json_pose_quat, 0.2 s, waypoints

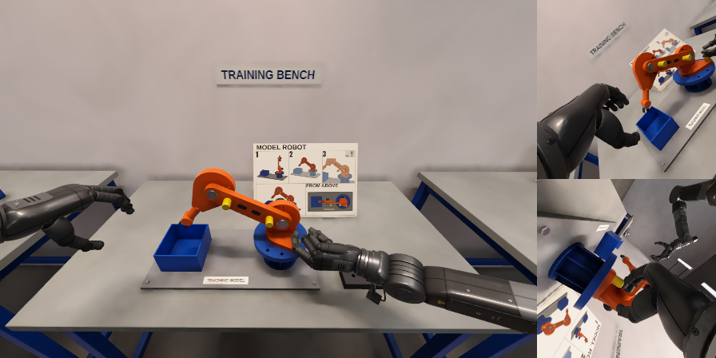R 475 -97 961, 91 42 -4, -42 91 -2, 31, tips 15 24 124, 23 70 126, 6 70 125, -10 40 66, -22 39 60. L 389 304 1086, 39 -18 -91, -82 39 -43, 60, tips 15 -9 124, 21 -84 125, 5 -84 125, -12 -85 121, -27 -87 109. Base. Head 0 29. Camera 117 0 1368, 84 0 -54, 0 -100 0
{"right": {"position": [0.475, -0.097, 0.961], "rotation": [0.678, -0.162, 0.703, 0.141], "gripper": 0.031, "thumb": [0.015, 0.024, 0.124], "index": [0.023, 0.070, 0.126], "middle": [0.006, 0.070, 0.125], "ring": [-0.010, 0.040, 0.066], "little": [-0.022, 0.039, 0.060]}, "left": {"position": [0.389, 0.304, 1.086], "rotation": [0.119, -0.521, 0.825, -0.182], "gripper": 0.060, "thumb": [0.015, -0.009, 0.124], "index": [0.021, -0.084, 0.125], "middle": [0.005, -0.084, 0.125], "ring": [-0.012, -0.085, 0.121], "little": [-0.027, -0.087, 0.109]}, "base": [0.000, 0.000, 0.000], "head": [-0.002, 0.500]}

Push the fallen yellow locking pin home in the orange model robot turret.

{"right": {"position": [0.475, -0.098, 0.956], "rotation": [0.678, -0.160, 0.703, 0.142], "gripper": 0.032, "index": [0.025, 0.071, 0.125], "middle": [0.006, 0.069, 0.125]}, "left": {"position": [0.390, 0.304, 1.086], "rotation": [0.120, -0.521, 0.825, -0.182], "middle": [0.004, -0.084, 0.125], "little": [-0.027, -0.086, 0.109]}, "head": [-0.002, 0.508]}
